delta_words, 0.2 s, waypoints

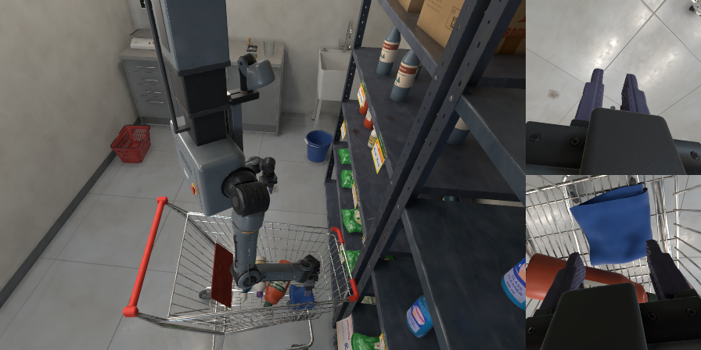R 229 1413 711, 0 100 0, 3 0 -100, 72. L 40 1249 1207, 0 100 0, -93 -1 -37, 24. Base. Camera 2093, 1 68 74, 100 -1 0

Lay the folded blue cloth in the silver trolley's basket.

R right 1 up 87 cw 1 close 1 L right 1 up 1 away 1 tipaway 0 B500500500
